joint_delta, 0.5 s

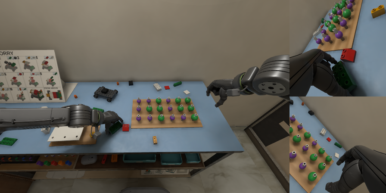R joints 118 81 -105 134 76 -70 45, 432 -271 198, 0 -1 -100, 98 17 -1, 30, tips 13 10 105, 12 69 105, 5 36 63, -8 34 55, -18 33 50. L joints 96 62 -122 131 48 -37 44, 412 150 18, -1 -1 -100, -72 69 0, 54, tips 13 6 105, 13 -84 105, 5 -37 63, -8 -34 56, -17 -33 50. Torso joints 630. Base. Head 0 46. Camera 133 0 521, 70 0 -72, 0 -100 0

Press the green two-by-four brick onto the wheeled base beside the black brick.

R500500500500500500500501t500500500i500500500m500500500r500500499l500500500 L499499498499495501503492t500495500i500508500m500501500r500500500l500500500
